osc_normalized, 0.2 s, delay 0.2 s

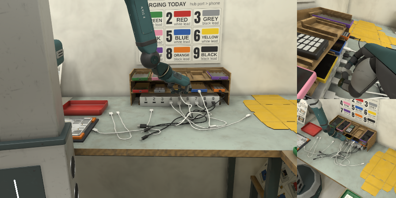R 264 -551 886, 48 -14 -86, -29 -96 0, 0, tips 18 35 106, 19 55 108, 7 44 63. Base. Camera -742 -263 1178, 95 -14 -29, -15 -99 -3

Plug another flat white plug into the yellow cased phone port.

[0.023, 0.000, -0.012, 0.052, 0.058, 0.058, 1.00, 0.000, 0.000, 0.000, 0.000, 0.000, 0.000, 0.000, 0.000, 0.000, 0.000, 0.000, 0.000]
